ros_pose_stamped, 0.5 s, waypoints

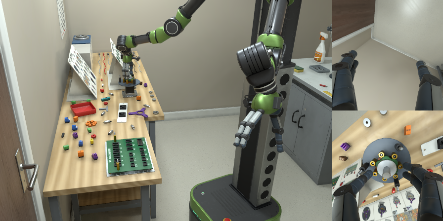R 439 -659 945, -1 -1 -100, 65 76 -1, 66, tips 0 -42 145, 12 41 147, -12 41 147. L 532 685 1185, 33 34 -88, -94 6 -33, 126, tips 0 75 145, 12 -74 147, -12 -74 147. Base. Camera 1101 1258 1654, -40 -81 -43, -90 44 1
right_pose: {position: {x: 0.4388, y: -0.6591, z: 0.9447}, orientation: {x: -0.345, y: -0.939, z: 0.006, w: 0.004}}
right_gripper: {position: 0.0660}
right_thumb: {thumb_x: 0.0000, thumb_y: -0.0420, thumb_z: 0.1454}
right_index: {index_x: 0.0115, index_y: 0.0410, index_z: 0.1465}
right_middle: {middle_x: -0.0115, middle_y: 0.0411, middle_z: 0.1468}
left_pose: {position: {x: 0.5318, y: 0.6853, z: 1.1845}, orientation: {x: -0.684, y: 0.686, z: 0.004, w: 0.248}}
left_gripper: {position: 0.1261}
left_thumb: {thumb_x: 0.0000, thumb_y: 0.0752, thumb_z: 0.1454}
left_index: {index_x: 0.0115, index_y: -0.0741, index_z: 0.1465}
left_middle: {middle_x: -0.0115, middle_y: -0.0741, middle_z: 0.1465}
base: {forward: 0.0000, left: 0.0000, turn_left: 0.000}

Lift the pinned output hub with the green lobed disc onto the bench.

right_pose: {position: {x: 0.4396, y: -0.6590, z: 0.9176}, orientation: {x: -0.345, y: -0.939, z: 0.007, w: 0.004}}
right_gripper: {position: 0.0659}
right_thumb: {thumb_x: 0.0000, thumb_y: -0.0416, thumb_z: 0.1451}
right_index: {index_x: 0.0115, index_y: 0.0408, index_z: 0.1461}
right_middle: {middle_x: -0.0115, middle_y: 0.0407, middle_z: 0.1467}
left_pose: {position: {x: 0.5317, y: 0.6854, z: 1.1845}, orientation: {x: -0.684, y: 0.686, z: 0.004, w: 0.248}}
base: {forward: 0.0000, left: -0.0001, turn_left: 0.000}
